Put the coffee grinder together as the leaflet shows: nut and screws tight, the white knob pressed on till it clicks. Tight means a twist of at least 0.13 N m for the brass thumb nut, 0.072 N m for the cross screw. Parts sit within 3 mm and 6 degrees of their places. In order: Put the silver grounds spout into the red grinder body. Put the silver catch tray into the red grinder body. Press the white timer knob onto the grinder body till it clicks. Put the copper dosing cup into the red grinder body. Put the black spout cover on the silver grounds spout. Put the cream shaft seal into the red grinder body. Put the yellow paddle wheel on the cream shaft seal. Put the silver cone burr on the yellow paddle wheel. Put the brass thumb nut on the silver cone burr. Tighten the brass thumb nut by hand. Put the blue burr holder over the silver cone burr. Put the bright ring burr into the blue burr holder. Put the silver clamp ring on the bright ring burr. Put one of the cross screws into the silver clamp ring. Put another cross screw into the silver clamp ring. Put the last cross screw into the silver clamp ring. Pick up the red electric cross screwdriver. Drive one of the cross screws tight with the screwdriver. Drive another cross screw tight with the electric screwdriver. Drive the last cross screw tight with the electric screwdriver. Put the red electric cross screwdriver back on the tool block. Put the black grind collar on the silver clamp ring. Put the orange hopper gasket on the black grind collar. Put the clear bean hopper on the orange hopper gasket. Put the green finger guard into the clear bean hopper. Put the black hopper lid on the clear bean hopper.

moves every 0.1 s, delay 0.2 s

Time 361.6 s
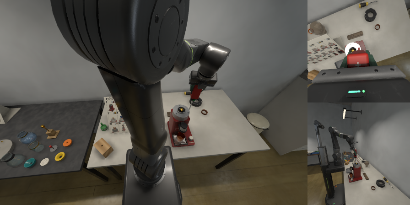C547 R558596366506593535598500482042e494505284

R459497516500501500500
R457496518500501500500
R456497517500501501500
R454498514500502501500
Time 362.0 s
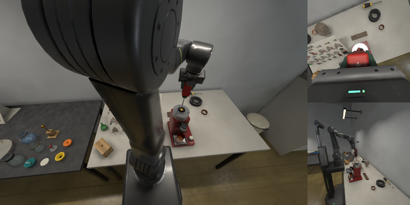C547 R543595373508593535598499480042e493506279

R453500511500502500500
R452502504500503500500
R452503499501503501500
R453504495501503501500
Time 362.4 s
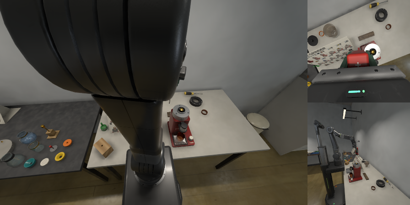C547 R523595378509594534597499477042e496506275

R454504494500503501500
R454504494499503501500
R453505494500504501500
R453504495500504501500
